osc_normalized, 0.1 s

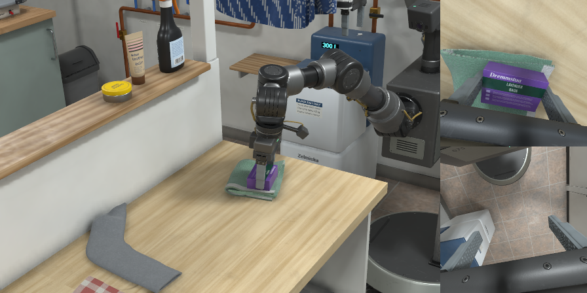R 312 51 207, 0 0 -100, 0 100 0, 110. L 192 833 38, 8 3 -100, -28 96 0, 88. Camera -604 2133 879, 52 -73 -44, -82 -57 -4

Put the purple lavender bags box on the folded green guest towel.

[0.000, 0.000, 0.000, 0.000, 0.000, 0.000, -1.00, 0.000, 0.000, 0.000, 0.000, 0.000, 0.000, -0.53]
